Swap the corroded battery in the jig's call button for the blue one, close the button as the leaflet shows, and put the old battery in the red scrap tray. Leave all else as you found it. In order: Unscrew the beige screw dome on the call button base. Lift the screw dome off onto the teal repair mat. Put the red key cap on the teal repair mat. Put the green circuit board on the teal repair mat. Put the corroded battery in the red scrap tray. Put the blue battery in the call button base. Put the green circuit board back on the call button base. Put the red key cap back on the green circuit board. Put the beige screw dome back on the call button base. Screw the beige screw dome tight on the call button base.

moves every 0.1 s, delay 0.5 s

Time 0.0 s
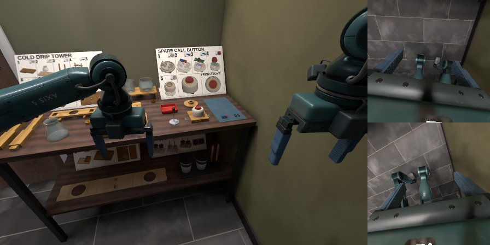C533 R556559309500600501600500505110e611491258 L462579332499600499600501505110e399541295

hold
L497498497
L493494492e491489493
Re500500500 L487489484
L481485478
L476482472
L472482469e472488473
L470479467e471483468
L470478465
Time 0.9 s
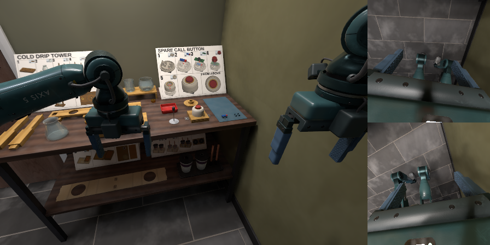C533 R556558309500600501600500505110e611491258 L459576328499600499600501506110e395537292

L471479467
L475481471
L480484476
L486488481
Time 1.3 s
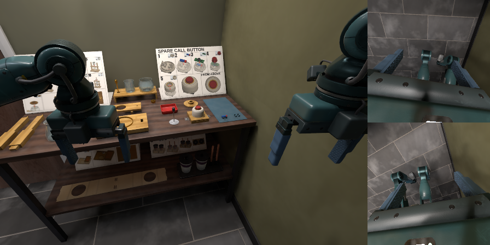C533 R556559308500600501600500505110e611491258 L448569316500600500600500506110e384532281

L492493488
L496497495
hold
hold
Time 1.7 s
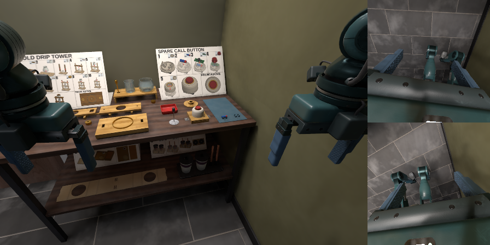C533 R556559309500600501600500505110e611492258 L437561303500600500600500505110e375531269

hold
B503501501
B510503503
L500501501 B520505505
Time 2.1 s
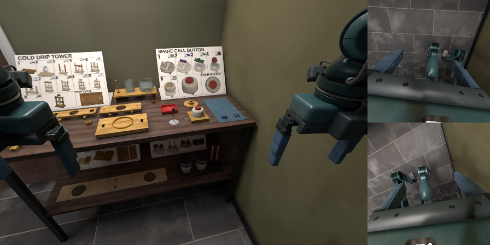C533 R556559309500600501600500505110e611491258 L435559300499600499600501505110e374531266

B530508508
B539511511
B547514513
B554516515
B560518516
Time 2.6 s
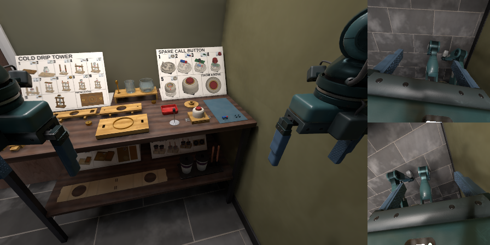C534 R556561310500600501600500506110e610494262 L435561301499600500600501506110e373533268

B563519517
B566520518
B567520519
B567519519
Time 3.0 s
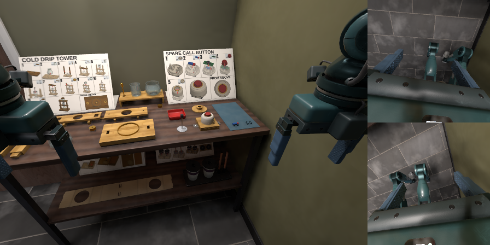C534 R555561313500600501600500506110e609493267 L434561303499600500600501506110e372533272

B564519518
B561518516
B556516515
B549514513
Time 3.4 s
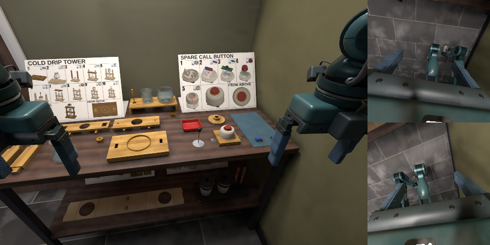C534 R553563317500600501600500506110e607495272 L432562307499600499600501507110e370534275

B541512511
B532509509
B523506507
B512504504
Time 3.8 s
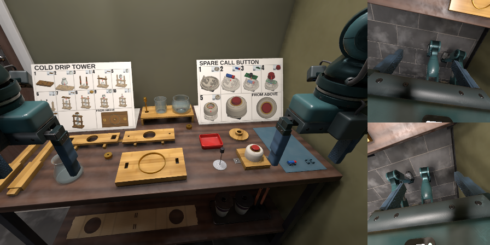C534 R554559311500600501600500505110e608491265 L433559303499600499600501506110e371530271

hold
hold
hold
hold
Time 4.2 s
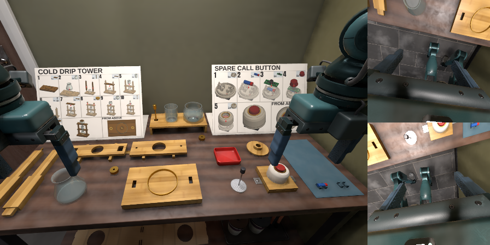C534 R557561310500600500600500505110e612493260 L436561302499600499600501505110e375532268

hold
hold
hold
R500504500e500504500 L500504500e500504500
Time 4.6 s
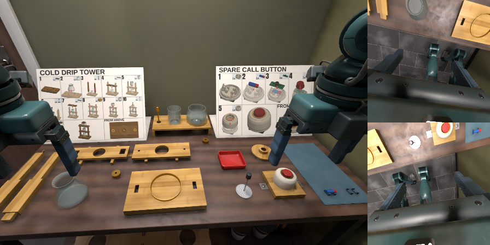C534 R556560307500600501600500506110e612492258 L435560298499600499600501506110e374532263

R500511500e500511500 L500511500e500511500
R500519500e500518500 L500519500e500518500
R500524500e500522501 L500524500e500522499
R500527500e500523502 L500527500e499525499
R500524500e500522501 L500524500e500523500
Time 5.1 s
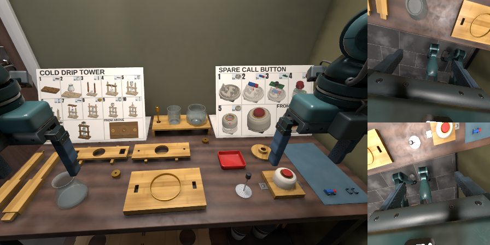C534 R556561308500600501600500506110e611493258 L435561298499600499600501506110e374532264

R500522500e500521500 L500522500e500521500
R500521500e500521500 L500521500e500521500
R500520500e500521500 L500520500e500521500
R500520500e500521500 L500520500e500521500
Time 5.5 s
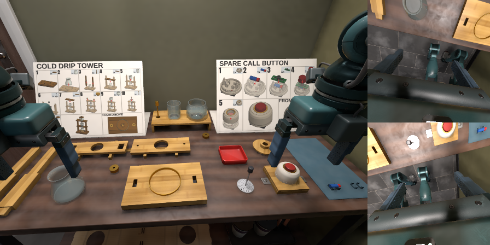C534 R555560305500600501600500505110e610491256 L434560297499600499600501505110e373531263

R500518500e500521499 L500518500e500520500
R500513500e500519498 L500513500e501517501
hold
hold
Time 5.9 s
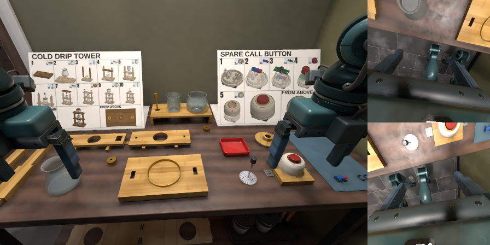C534 R558566308500600501600500504110e612496258 L437566301499600499600501504110e375536267

R500500500 L500500500
hold
hold
R502501502500504500500
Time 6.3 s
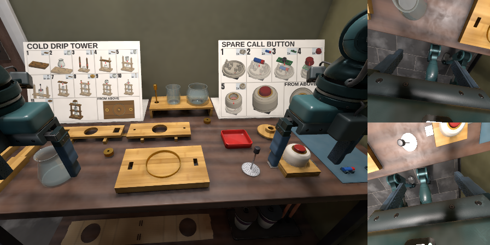C534 R557560309500600501600500506110e613493259 L436560300499600499600501506110e375532265

R503502505500508500500
R505503508500512500500
R507504510500516500500
R508505511500518500500
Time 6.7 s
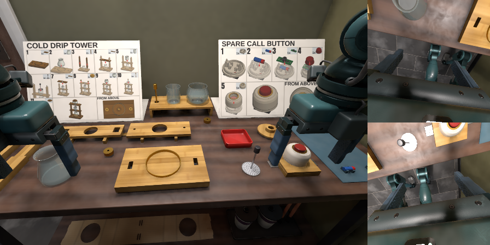C534 R557561308500600501600500504110e611493257 L436560300499600499600501505110e374532267

R508504511500517500497
R508504511500517500500
R509504511500518500497
R508504511500518500500
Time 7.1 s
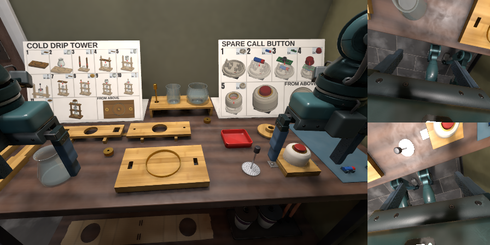C534 R559562311500600501599500487110e611492258 L436561300499600499600501505110e374532267

R508503512500518500500e498501504
R508503512500517499500
R509504511500517499500
R508504510501517500503e503504505
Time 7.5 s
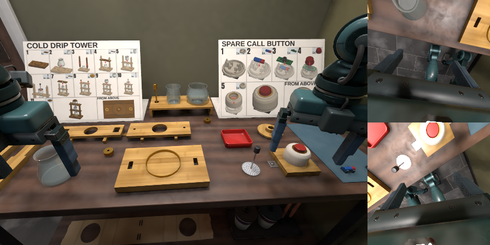C534 R563564316500600500593500462106e610492259 L436561300499600499600501505110e374532267

R509504511501518500497e507509506
R509504511500518500500
R508504511500518500500
R508504511500517500500
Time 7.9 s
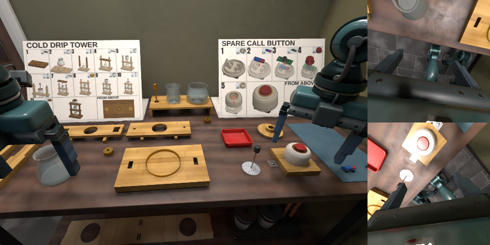C534 R566565320500600500580500440106e608491261 L436560300499600499600501505110e374532267

R508504511500517500500
R508505511500518500500e501504506
R508504511501518500500e504509507
R509504512501518500503
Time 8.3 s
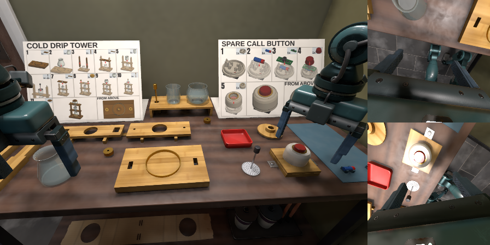C534 R570567325500600500561500421103e609493263 L435561300499600499600501505110e374532267

R508503511500517500497
R507503511500517500500
R507503511500517500500e499504507
R506503509500514500500
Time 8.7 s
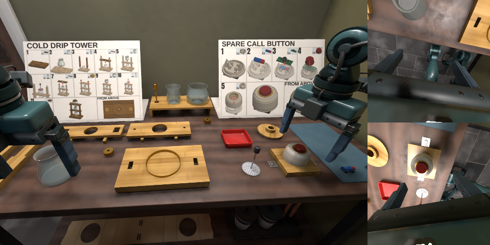C534 R573568329500600501539500408103e609495266 L436561300499600499600501505110e374532267

R505502507500510500500e503507504
hold
R501500501500502500500
hold
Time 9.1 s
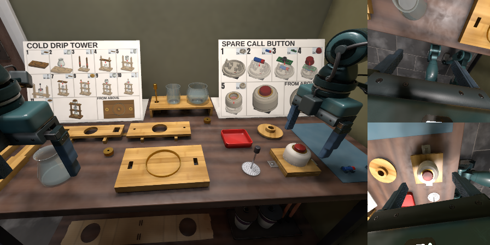C534 R577570334501600500514500401100e608496269 L436561300499600499600501505110e374532267

hold
R499504499500500500494
R498508497500500500484
R497512495
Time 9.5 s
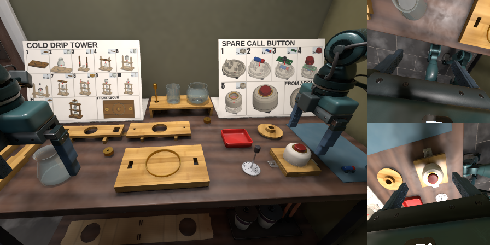C534 R578570336500600500504500400100e609497270 L436560300499600499600501505110e374532267

R497514494500500500488
R497516495
R498516498500500500496
R499517499
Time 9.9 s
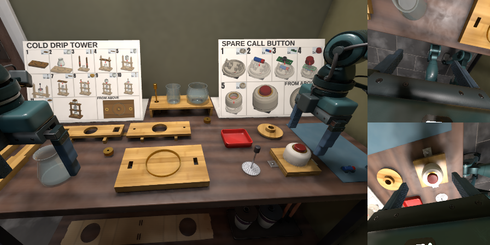C534 R578572335501600500504500400090e609497270 L436560300499600499600501505110e374532267

R500517500
R500514500
R500509500
R500505500
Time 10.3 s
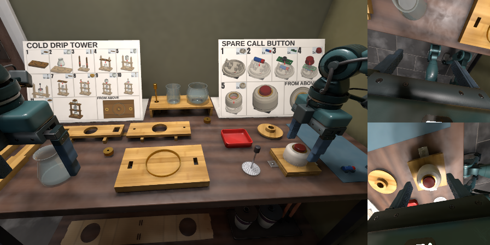C534 R576578333501600500504500400074e609499271 L436560300499600499600501505110e374532267

R500502500501500500503
hold
R500499500500500500495
hold
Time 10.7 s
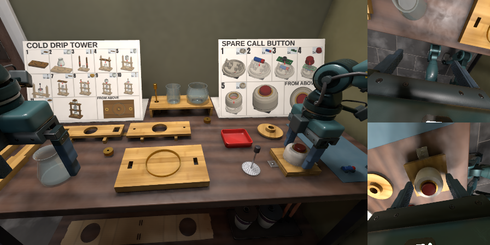C534 R576584333501600500504500400074e609500273 L436560300499600499600501505110e374532267

hold
hold
R500500500500500500460
R500500500500500500460
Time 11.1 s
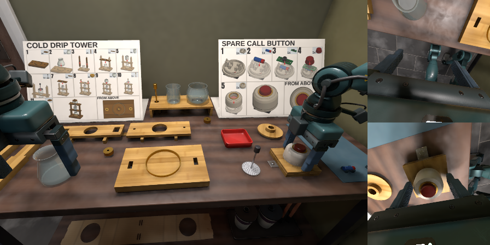C534 R576584333501600501504501400074e610500273 L436560300499600499600501505110e374532267

R500500500500500500460
R500500500500500500490
R500500500500500500490
R500500500500500500490
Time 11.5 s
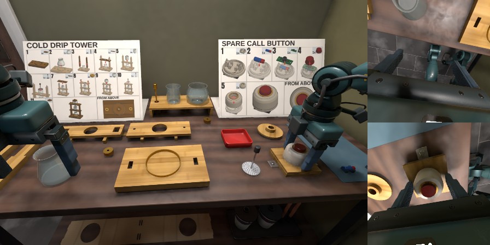C534 R576584333501600500504500400063e609500273 L436560300499600499600501505110e374532267

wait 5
R500499500
R500498500
R500497500
R500497500
R500497500
R500497500
R500496500
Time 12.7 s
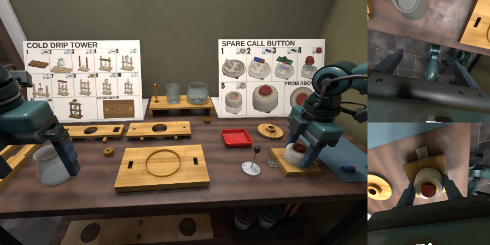C534 R576584333501600500504500400058e609500273 L436560300499600499600501505110e374532267

hold
R500497500
hold
hold
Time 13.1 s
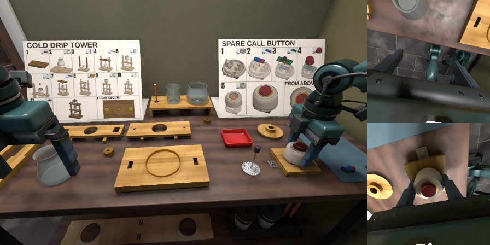C534 R576583333501600500504500400058e609500272 L436560300499600499600501505110e374532267

hold
R500501500
R500502500
R500503500
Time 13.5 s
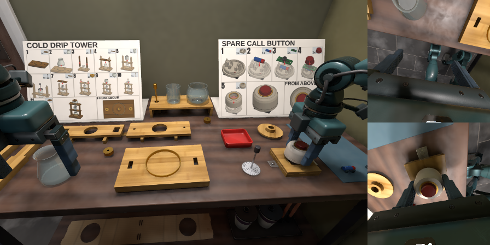C534 R576582333501600500504500400058e609500272 L436560300499600499600501505110e374532267

R500504500
R500504500
R500504500
R500503500
R500502500
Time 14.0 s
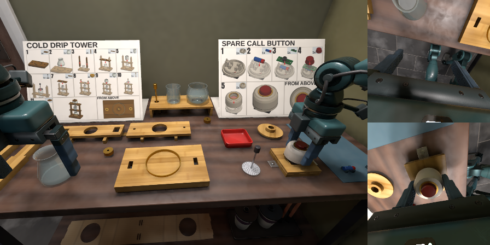C534 R576582333501600500504500400058e609500272 L436560300499600499600501505110e374532267

hold
hold
R500500500500499500500
R500500500500497500500
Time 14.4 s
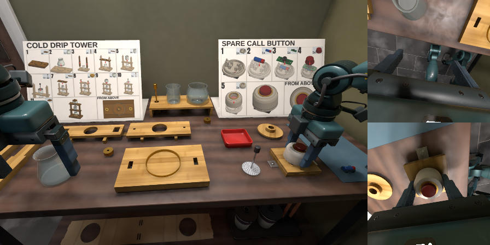C534 R576584333501600500504500400058e609500273 L436560300499600499600501505110e374532267

R500500500500496500500
R500500500500495500500
R500500500500494500500
R500500500500492500500
R500500500500492500500
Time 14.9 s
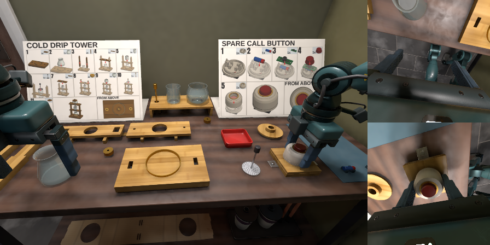C534 R576584333501600500506500400058e609500273 L436560300499600499600501505110e374532267

R500500499500492500500
R500500499500492500500
R500500499500492500500
R500500500500493500500
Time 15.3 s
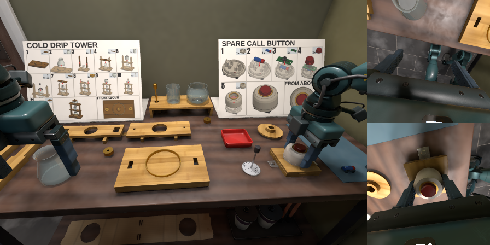C534 R576584334501600500512500401058e610501273 L436560300499600499600501505110e374532267

R500500500500495500500
R500500500500497500500
hold
hold
